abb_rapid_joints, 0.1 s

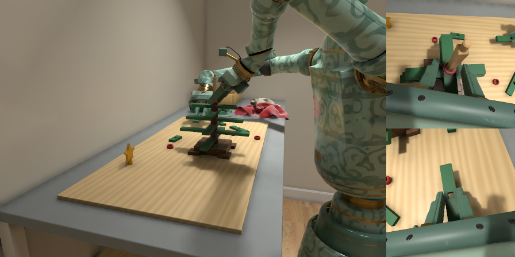R joints 93 63 -93 75 -70 78 -102, 574 -338 63, 13 66 -74, 98 -19 -1, 23. L joints 140 14 -117 123 -134 62 81, 495 -23 190, 62 -30 -73, -44 -90 -1, 40. Torso joints 228. Base. Camera 467 888 341, 11 -96 -26, -99 -11 0
T_ROB_R: MoveAbsJ [93.4,63.0,-92.5,74.9,-70.3,77.8,-102.4], vmax, fine, tool0;
T_ROB_R: g_MoveTo 23.1;
T_ROB_L: MoveAbsJ [139.9,14.2,-117.3,123.4,-134.5,62.4,80.7], vmax, fine, tool0;
T_ROB_L: g_MoveTo 40.5;
Set_torso [228.5];
Set_base [0.0,0.0,0.0];

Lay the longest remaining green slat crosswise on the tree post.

T_ROB_R: MoveAbsJ [96.8,65.5,-91.5,82.4,-72.2,78.4,-95.9], vmax, fine, tool0;
T_ROB_R: g_MoveTo 0.1;
T_ROB_L: MoveAbsJ [139.9,14.3,-117.3,123.5,-134.5,62.4,80.8], vmax, fine, tool0;
T_ROB_L: g_MoveTo 40.4;
Set_base [0.0,-0.1,0.0];
